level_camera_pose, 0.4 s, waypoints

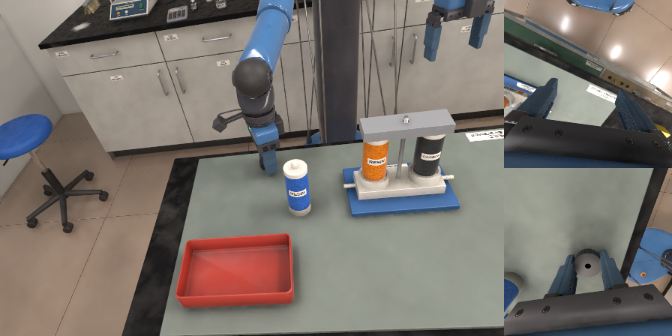R -58 567 641, 0 100 0, -26 0 97, 38. L 362 398 738, 0 100 0, 97 0 24, 94. Camera 594, -11 67 74, 99 17 0
R485642410500600500474500597038 L591599435500600500597500524094

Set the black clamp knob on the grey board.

R486642410500600500473500596070 L591600435
